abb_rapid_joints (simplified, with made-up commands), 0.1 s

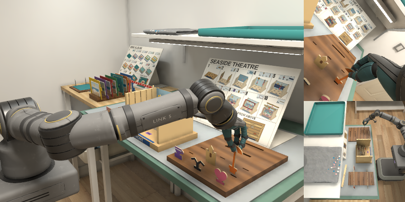R joints 86 86 101 66 -74 59 -23, 515 -379 112, 14 0 -99, 99 0 14, 0, tips 13 37 104, 17 48 106, 4 48 106. Torso joints 473. Base. Camera -33 -779 445, 55 78 -29, 81 -58 -2
MoveAbsJ [86.4,85.6,100.6,66.3,-73.9,59.3,-22.8], v10, fine, tool0;
g_MoveTo 0.0;
Set_thumb [13.3,36.6,103.8];
Set_index [17.4,48.1,105.8];
Set_middle [3.7,47.6,105.9];
Set_torso [473.0];
Set_base [0.0,0.0,0.0];

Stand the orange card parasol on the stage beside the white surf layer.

MoveAbsJ [86.7,84.5,100.5,68.1,-74.4,58.9,-21.0], v80, fine, tool0;
Set_thumb [13.5,44.9,100.7];
Set_index [17.1,43.7,104.2];
Set_middle [3.8,44.0,104.4];
